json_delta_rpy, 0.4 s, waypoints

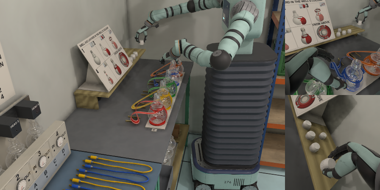R 599 -340 986, 6 0 -100, 94 34 6, 28, tips 13 17 104, 20 57 105, 5 59 105. L 389 94 989, -22 -58 -79, -96 26 7, 69, tips 12 1 105, 20 -80 106, 6 -81 105. Base. Camera 397 1649 1596, 9 -88 -47, -100 -8 -5

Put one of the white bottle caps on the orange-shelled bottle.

{"right": {"position": {"x": -62.7, "y": 57.2, "z": 17.6}, "rotation": {"roll": -2.5, "pitch": -5.5, "yaw": 29.9}, "grip": 0.16, "thumb": {"thumb_x": 2.0, "thumb_y": 21.0, "thumb_z": -6.0}, "index": {"index_x": -1.1, "index_y": -9.7, "index_z": -3.0}, "middle": {"middle_x": -0.3, "middle_y": -10.7, "middle_z": -3.9}}, "left": {"position": {"x": -7.4, "y": -68.0, "z": -2.1}, "rotation": {"roll": -4.0, "pitch": -1.1, "yaw": -2.9}, "thumb": {"thumb_x": 0.0, "thumb_y": 0.2, "thumb_z": -0.1}, "index": {"index_x": 0.1, "index_y": -0.1, "index_z": 0.0}, "middle": {"middle_x": 0.1, "middle_y": 0.9, "middle_z": 0.0}}, "base": {"forward": -0.2, "left": -0.8, "turn_left": 0.0}}
